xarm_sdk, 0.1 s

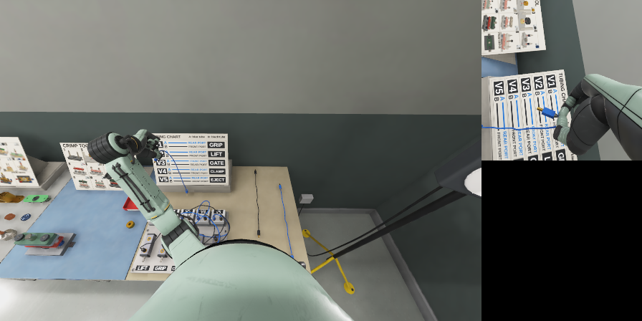R 597 344 396, 36 -42 -83, 81 59 5, 0, tips 23 48 128, 25 61 131, 8 54 75, -13 52 68. Base. Head 0 49. Camera 108 1 903, 66 0 -75, 0 -100 0
arm.set_servo_cartesian([597.1, 343.7, 395.9, 176.5, 33.5, 124.3])
arm.set_gripper_position(0)
arm.move_thumb(22.9, 47.8, 128.5)
arm.move_index(25.3, 61.1, 130.7)
arm.move_middle(8.5, 53.8, 75.4)
arm.move_ring(-13.5, 52.0, 67.7)
base.move(0.0, 0.0, 0.0)
head.move(0.1, 48.8)

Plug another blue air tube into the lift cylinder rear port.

arm.set_servo_cartesian([598.1, 355.7, 395.8, 178.6, 34.2, 127.4])
arm.move_thumb(24.9, 65.8, 117.4)
arm.move_index(29.3, 43.1, 117.7)
arm.move_middle(8.4, 53.8, 76.2)
arm.move_ring(-13.5, 52.0, 66.7)
base.move(0.1, 0.0, 0.0)
